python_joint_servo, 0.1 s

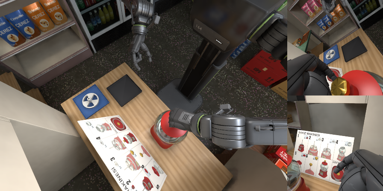R joints 70 59 -65 134 60 -57 90, 458 -74 1194, -2 65 -76, 100 3 0, 33, tips 13 8 105, 13 71 106, 5 37 63, -9 34 56, -18 33 50. L joints 109 56 -109 99 122 -56 -40, 515 187 1168, 0 1 -100, -30 95 1, 17, tips 12 -18 104, 12 -59 105, 5 -36 60, -9 -34 54, -18 -33 48. Torso joints 852. Base. Camera 682 199 1667, -25 -31 -92, -77 64 -1
right.servo_j([1.215, 1.036, -1.133, 2.330, 1.040, -0.993, 1.563])
right.gripper.move(0.033)
right.move_thumb(0.013, 0.008, 0.105)
right.move_index(0.013, 0.071, 0.106)
right.move_middle(0.005, 0.037, 0.063)
right.move_ring(-0.009, 0.034, 0.056)
right.move_little(-0.018, 0.033, 0.050)
left.servo_j([1.897, 0.984, -1.895, 1.733, 2.128, -0.969, -0.692])
left.gripper.move(0.017)
left.move_thumb(0.012, -0.018, 0.104)
left.move_index(0.012, -0.059, 0.105)
left.move_middle(0.005, -0.036, 0.060)
left.move_ring(-0.009, -0.034, 0.054)
left.move_little(-0.018, -0.033, 0.048)
torso.move(0.852)
base.move(0.000, 0.000, 0.000)

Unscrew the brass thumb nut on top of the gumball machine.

right.servo_j([1.216, 1.035, -1.134, 2.330, 1.039, -0.995, 1.564])
right.gripper.move(0.034)
right.move_thumb(0.013, 0.007, 0.105)
right.move_little(-0.018, 0.033, 0.049)
left.servo_j([2.066, 1.030, -2.067, 1.965, 1.651, -0.785, 0.205])
left.gripper.move(0.002)
left.move_thumb(0.015, -0.035, 0.100)
left.move_index(0.015, -0.042, 0.100)
left.move_middle(0.005, -0.036, 0.057)
left.move_ring(-0.009, -0.034, 0.052)
left.move_little(-0.017, -0.034, 0.047)
